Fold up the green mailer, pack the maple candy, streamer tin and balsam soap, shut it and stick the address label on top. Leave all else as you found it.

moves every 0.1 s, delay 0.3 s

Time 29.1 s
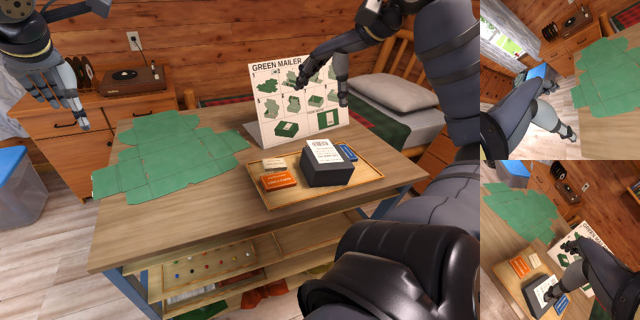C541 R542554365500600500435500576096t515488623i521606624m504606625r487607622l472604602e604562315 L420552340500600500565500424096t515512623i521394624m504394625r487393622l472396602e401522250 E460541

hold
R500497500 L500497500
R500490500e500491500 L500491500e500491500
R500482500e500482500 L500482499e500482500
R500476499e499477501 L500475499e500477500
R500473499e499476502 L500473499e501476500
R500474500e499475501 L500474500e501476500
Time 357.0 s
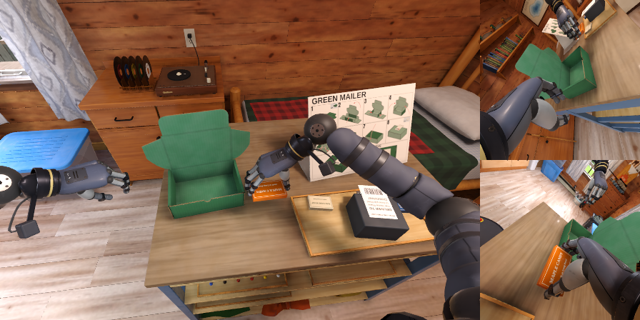C546 R515629342498600499401498484096t515492624i521604624m504603625r488603622l473596606e600595297 L414621333509594532416525452030t515476624i524431625m507431625r490460566l478461559e362570234 E488546

R449499515501498501500
R449500515501498501500
R449501516
R454509514501499500500t500516503i500497501
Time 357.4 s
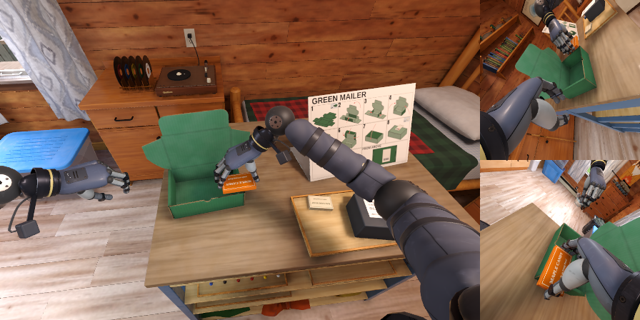C546 R493628349499600499402499481096t514491624i521604624m504603625r488603622l473596606e580597309 L414621333509594532416525452030t515476624i524431625m507431625r490460566l478461559e362570234 E488546

R461521512501499500500
R477537507
R493546503501499501500
R502542500
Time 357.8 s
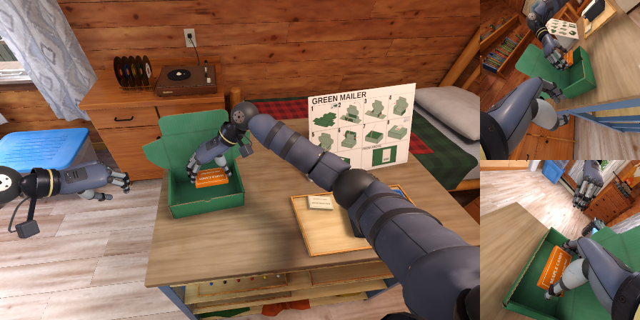C546 R473631355499600499402499479096t514492624i521604624m504603625r488603622l473596606e560595315 L414621333509594532416525452030t515476624i524431625m507431625r490460566l478461559e362570234 E488546

R503530500
R501522500
R500518500
R500510499
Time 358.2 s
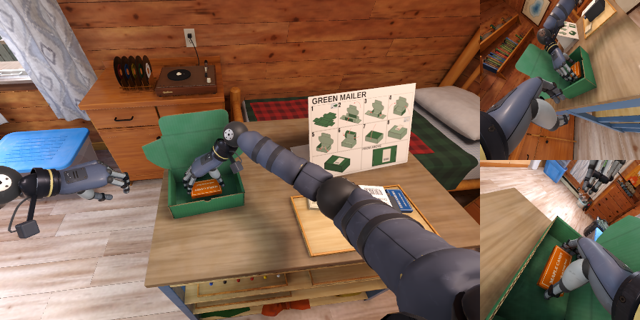C546 R469647356499600499403499478096t515492624i521604624m504603625r488603622l473597606e551600313 L414621333509594532416525452030t515476624i524431625m507431625r490460566l478461559e362570234 E488546

hold
R501501500
hold
hold
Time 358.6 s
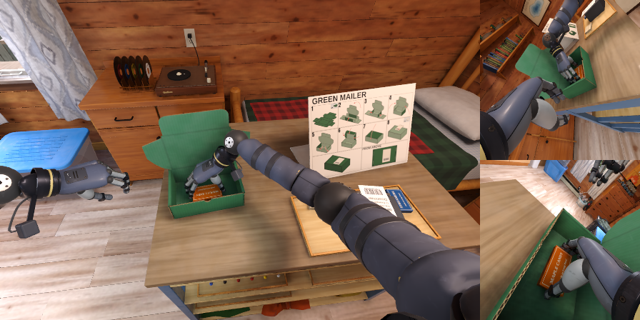C546 R469654356498600500403498478096t515492624i521604624m504603625r488603622l473597606e550602312 L414621333509594532416525452030t515476624i524431625m507431625r490460566l478461559e362570234 E488546

Rt500512503i500497501m500493501r500496501
Rt500504501i500499500m500498500r500499500l500501500
Rt500499500i500501500m500501500r500501500
Rt500499500i500502500m500502500r500502500l500502499
Rt500498499i500503499m500503499r500503500l500503499
Rt500497499i500503499m500504499r500504499l500503498
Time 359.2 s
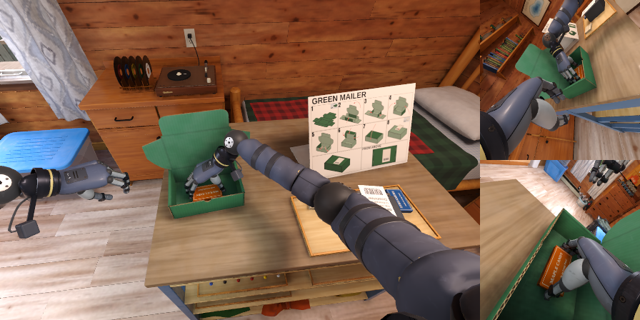C546 R469654356499600500403499478096t515491624i521604624m504603625r487604621l473598606e550602312 L414621333509594532416525452030t515476624i524431625m507431625r490460566l478461559e362570234 E488546

Rt500494497i500508496m500505498r500505498l500508495
Rt500496498i500505497m500503499l499509494
Ri500502499
Ri500500499l498506496
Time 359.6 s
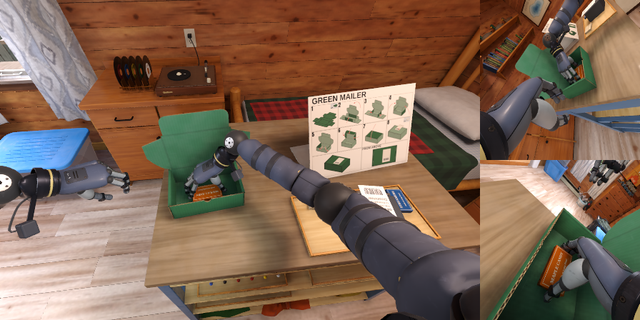C546 R469654356498600500403498478096t515487623i521608624m504608625r487608621l473599605e550602311 L414621333509594532416525452030t515476624i524431625m507431625r490460566l478461559e362570234 E488546

Rl499504498
hold
Ri500503498
Ri501505497l500499500
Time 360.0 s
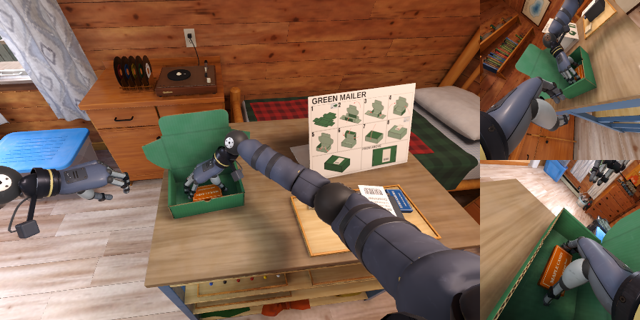C546 R469654356498600500403498478096t515484621i521607624m504610624r487611619l472606601e550602311 L414621333509594532416525452030t515476624i524431625m507431625r490460566l478461559e362570234 E488546

Ri501506497l500499500
Ri501505497
R500497500i500503498l500501500
R500485500i500502499
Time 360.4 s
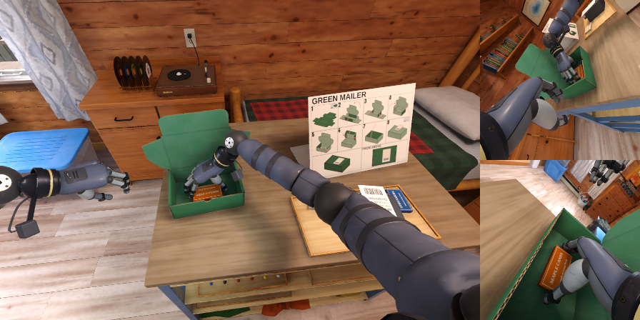C546 R469654356498600500403498478096t515485621i521606624m504610624r487611619l472608600e550602311 L414621333509594532416525452030t515476624i524431625m507431625r490460566l478461559e362570234 E488546

R500474500
R500480499
hold
R501499500
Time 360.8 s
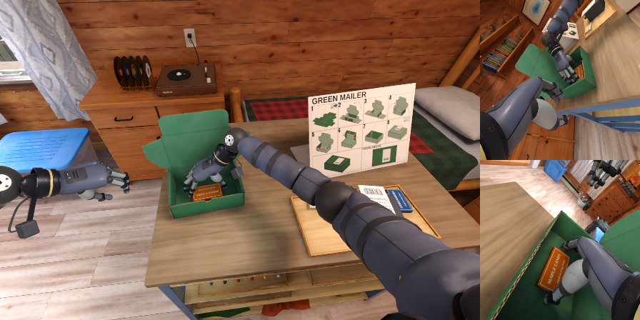C546 R469650356498600500403498478096t515484621i521606624m504610624r487611619l472608600e550602312 L414621333509594532416525452030t515476624i524431625m507431625r490460566l478461559e362570234 E488546

hold
hold
R500500500
hold
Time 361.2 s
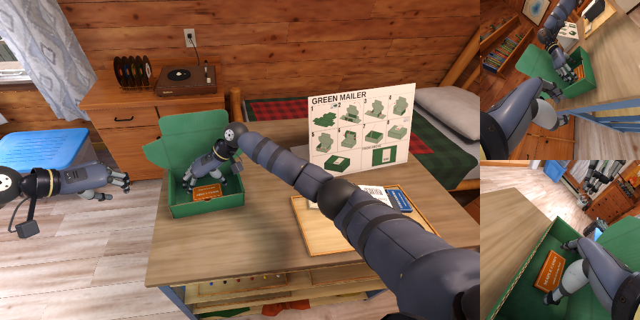C546 R469647356498600500403498478096t515484621i521606624m504610624r487611619l472608600e551600313 L414621333509594532416525452030t515476624i524431625m507431625r490460566l478461559e362570234 E488546

R499500501
hold
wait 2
R501478499t500508503i500491501m500491501r500492502l500491505e506490506
R503457499500501500500t500511503i500487501m500488501r500488502l500488507
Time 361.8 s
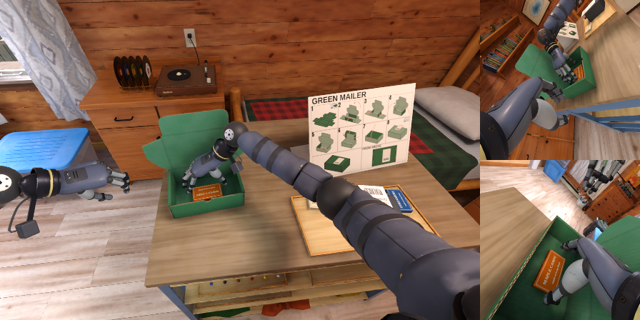C546 R469647357498600500403498478096t515484621i521606624m504610624r487611619l472608600e551600313 L414621333509594532416525452030t515476624i524431625m507431625r490460566l478461559e362570234 E488546

R516454500t500510503i500493501m500490501l500491505
R530467498499502499500t500506501i500496500m500493501r500494500
R544481499m500495501r500494500l501497501
R550493498500502499500t500505500m500496500
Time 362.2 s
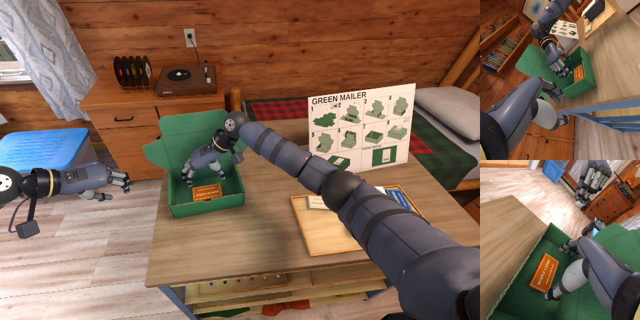C546 R470635356498600500402498478090t515492624i521595625m504600625r487601621l472598605e553597315 L414621333509594532416525452030t515476624i524431625m507431625r490460566l478461559e362570234 E487546

R553500498500502499500t500504501m500499500
R553501497499502499500t500510501i500496500m500498500
R553500498499502499500t500502500i500499500m500499500
R553500498500502499500t500506500i500497500m500498500
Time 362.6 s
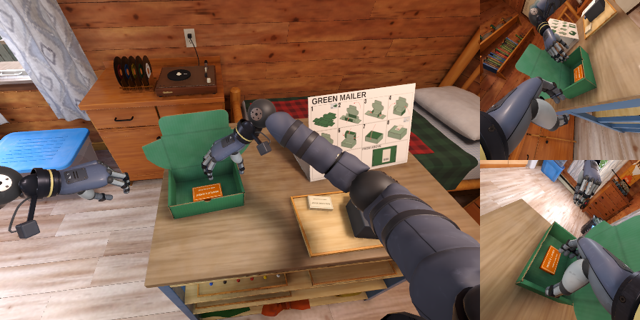C546 R488629356499600501402500481080t515498624i521593626m504594625r487594621l473594607e568595314 L414621333509594532416525452030t515476624i524431625m507431625r490460566l478461559e362570234 E488546

R553500498500502499500t500496499i500503500m500501500
R553500498m500501500e537491483
R553500498500502499500
R553500498
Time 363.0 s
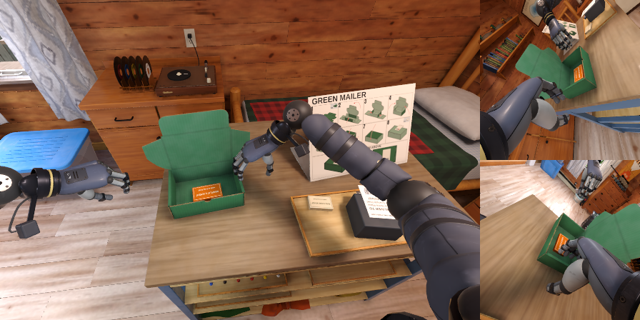C546 R511629355500600501401501484072t515504625i521590626m504592625r487594621l473594607e586595307 L414621333510594532416525452030t515476624i524431625m507431625r490460566l478461559e362570234 E488546

R552500497499502499500
R552500498499502499500
R553500498500502499500
R553500498500502499500
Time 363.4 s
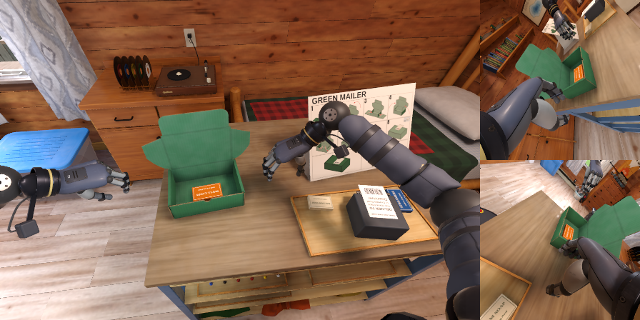C546 R534628354501600501401501487078t515500624i521594626m504594625r487594621l473594607e601591299 L414621333509594532416525452030t515476624i524431625m507431625r490460566l478461559e362570234 E488546

R553500498500502498500
R553500498500502498500
R552500498500502499500
R552500498500502499500e515484485
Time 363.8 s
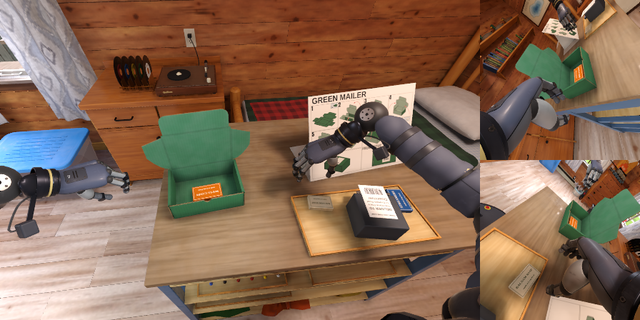C546 R556628353502600501401502490078t515500624i521594626m504594625r487594621l473594607e612586290 L414621333509594532416525452030t515476624i524431625m507431625r490460566l478461559e362570234 E488546

R553500498500502499500e513483487
R553500498500502499500e511485488
R553501498499502499500
R552500498499502499500
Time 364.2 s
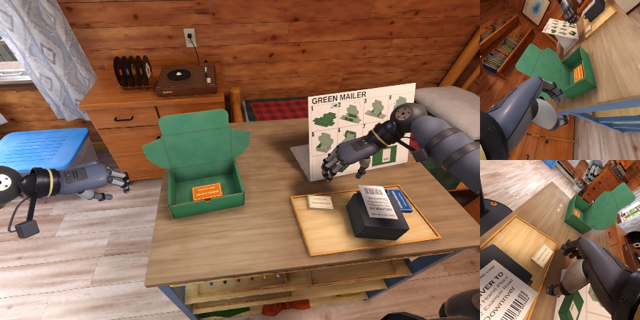C546 R579628353504600501400504493078t515500624i521594626m504594625r487594621l473594607e620580283 L414621333509594532416525452030t515476624i524431625m507431625r490460566l478461559e362570234 E488546

R552500498500502499500
R553500498500502498500
R553500498500502498500
R551502498500502499500
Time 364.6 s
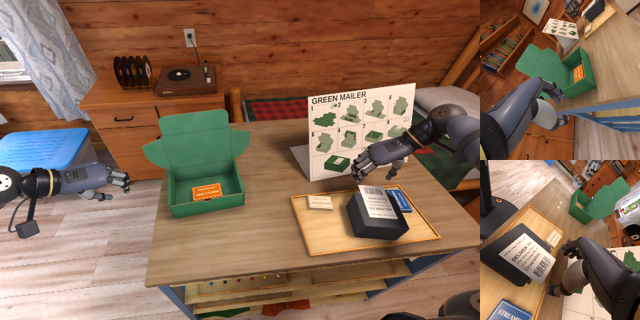C546 R601628352504600500400504496078t515500624i521594626m504594625r487594621l473594607e623575279 L414621333509594532416525452030t515476624i524431625m507431625r490460566l478461559e362570234 E488546

R545511498500502499500
R536518499500502498500
R520514500
R507505500
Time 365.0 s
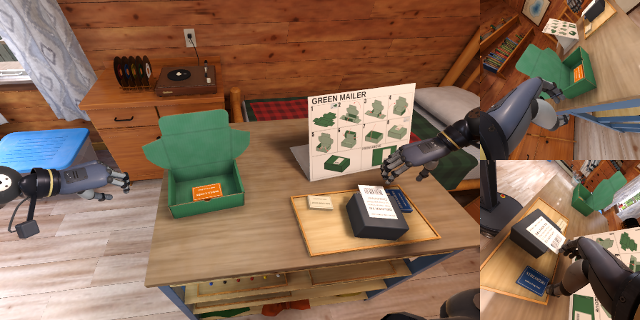C546 R624629351505600500400505499078t515500624i521594626m504594625r487594621l473594607e623574280 L414621333509594532416525452030t515476624i524431625m507431625r490460566l478461559e362570234 E488546

R500500500
hold
hold
hold
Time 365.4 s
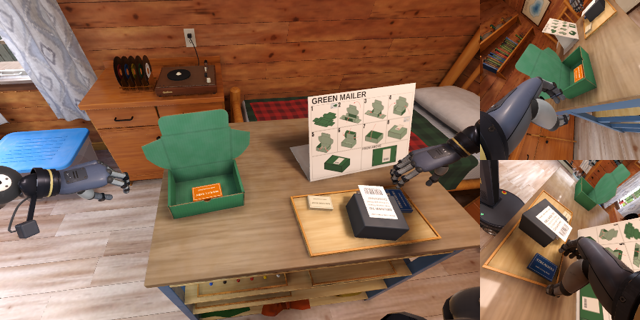C546 R631634350507600500400507501078t515500624i521594626m504594625r487594621l473594607e620576284 L414621333509594532416525452030t515476624i524431625m507431625r490460566l478461559e362570234 E487546

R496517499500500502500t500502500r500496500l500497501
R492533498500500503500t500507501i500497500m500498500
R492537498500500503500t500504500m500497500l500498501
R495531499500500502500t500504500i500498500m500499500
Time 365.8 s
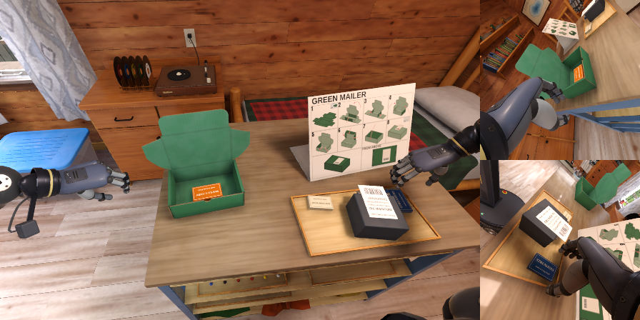C546 R631634351507600500400507500078t515500624i521594626m504594625r487594621l473594607e620576284 L414621333509594532416525452030t515476624i524431625m507431625r490460566l478461559e362570234 E488546

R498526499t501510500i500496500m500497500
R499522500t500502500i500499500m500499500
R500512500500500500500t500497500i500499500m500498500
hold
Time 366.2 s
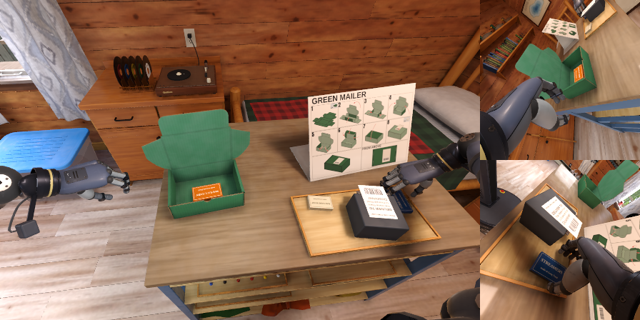C546 R628649350503600500400503501070t515506624i521591626m504591625r487590621l473592608e617582286 L414621333509594532416525452030t515476624i524431625m507431625r490460566l478461559e362570234 E488546

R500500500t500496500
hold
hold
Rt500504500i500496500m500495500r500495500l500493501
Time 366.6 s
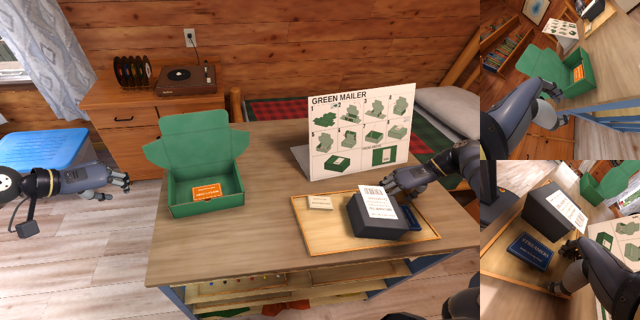C546 R628653350503600500400503500069t515506625i521589626m504589625r487590621l473592608e614584289 L414621333509594532416525452030t515476624i524431625m507431625r490460566l478461559e362570234 E488546

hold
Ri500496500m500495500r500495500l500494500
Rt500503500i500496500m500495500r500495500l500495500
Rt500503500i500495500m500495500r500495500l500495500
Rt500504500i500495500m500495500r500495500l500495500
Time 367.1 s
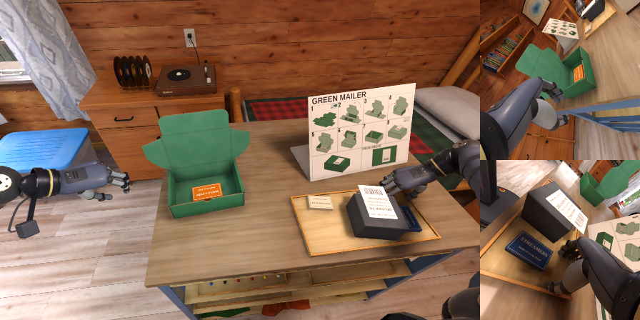C546 R628653350503600500400503500063t515508625i521586626m504586625r487586621l473586609e614584289 L414621333509594532416525452030t515476624i524431625m507431625r490460566l478461559e362570234 E488546

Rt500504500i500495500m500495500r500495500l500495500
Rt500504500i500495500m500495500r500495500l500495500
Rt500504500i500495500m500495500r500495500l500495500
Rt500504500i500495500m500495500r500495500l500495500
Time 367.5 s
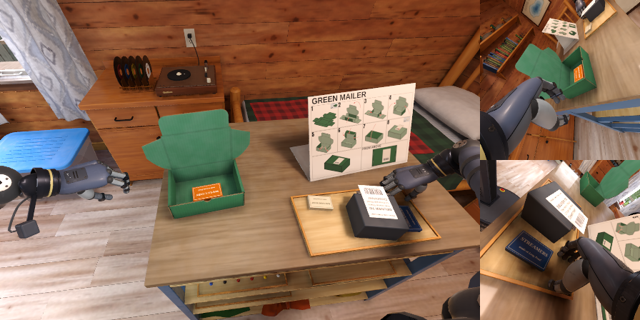C546 R628653350503600500400503500054t515511625i521581626m504580625r487580621l473579609e614584289 L414621333509594532416525452030t515476624i524431625m507431625r490460566l478461559e362570234 E488546

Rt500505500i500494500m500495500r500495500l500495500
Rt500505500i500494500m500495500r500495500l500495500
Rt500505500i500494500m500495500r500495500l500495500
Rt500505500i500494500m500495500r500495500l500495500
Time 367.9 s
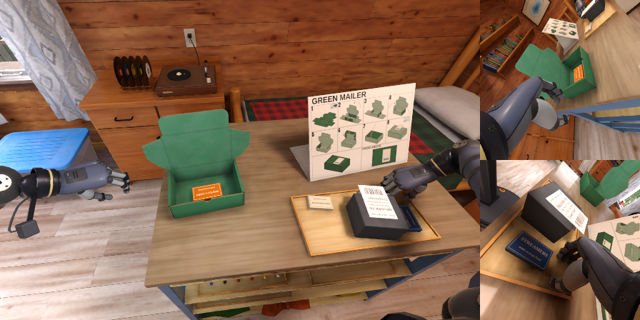C546 R628653350503600500400503500043t515516625i521574626m504573625r488574621l473573609e614584289 L414621333509594532416525452030t515476624i524431625m507431625r490460566l478461559e362570234 E488546

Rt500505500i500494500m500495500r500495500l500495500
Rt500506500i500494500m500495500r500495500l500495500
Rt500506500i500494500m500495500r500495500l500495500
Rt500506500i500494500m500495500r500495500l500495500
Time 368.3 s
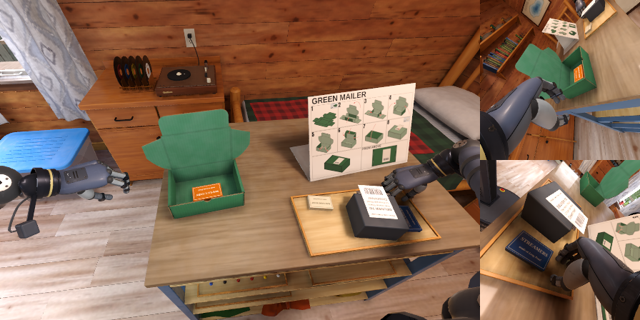C546 R628653350503600500400503500030t515522625i521567626m504567625r488568621l472567609e614584289 L414621333509594532416525452030t515476624i524431625m507431625r490460566l478461559e362570234 E488546

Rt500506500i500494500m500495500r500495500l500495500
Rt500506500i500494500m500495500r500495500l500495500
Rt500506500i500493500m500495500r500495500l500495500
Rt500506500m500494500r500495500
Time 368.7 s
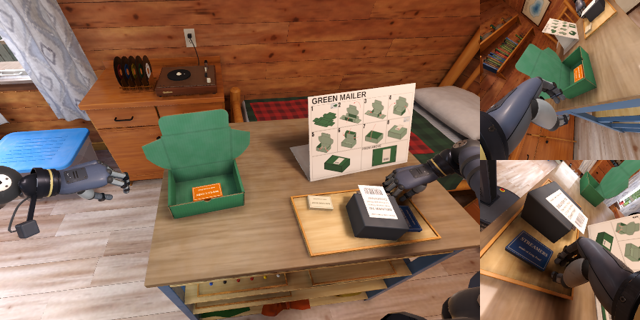C546 R628653350503600500400503500016t515529625i521559626m504561626r488561621l472560609e614584289 L414621333509594532416525452030t515476624i524431625m507431625r490460566l478461559e362570234 E488546

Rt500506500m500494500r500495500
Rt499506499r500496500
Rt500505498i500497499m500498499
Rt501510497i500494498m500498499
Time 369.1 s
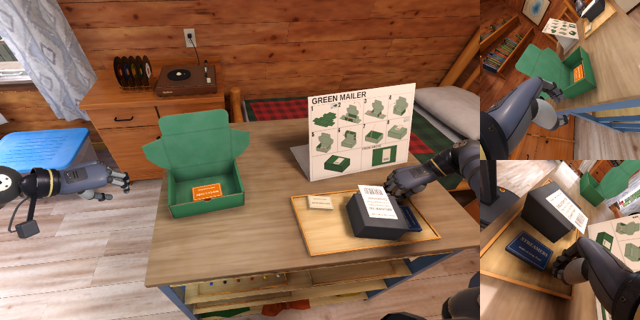C546 R628653350503600500400503500002t516536625i521552626m504554626r488555622l472554609e614584289 L414621333509594532416525452030t515476624i524431625m507431625r490460566l478461559e362570234 E488546

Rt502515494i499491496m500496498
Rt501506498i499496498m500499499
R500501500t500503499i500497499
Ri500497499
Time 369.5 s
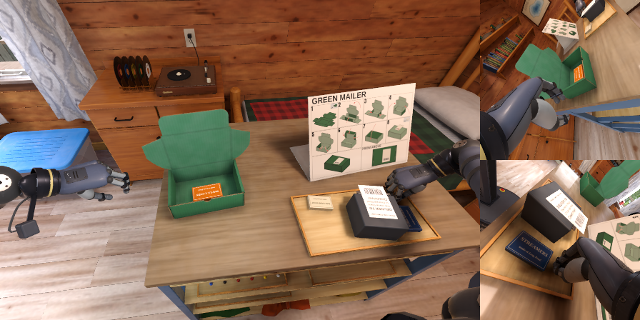C546 R628653350503600500400503500000t515542624i521551626m504550625r488551622l472554609e614584289 L414621333509594532416525452030t515476624i524431625m507431625r490460566l478461559e362570234 E488546

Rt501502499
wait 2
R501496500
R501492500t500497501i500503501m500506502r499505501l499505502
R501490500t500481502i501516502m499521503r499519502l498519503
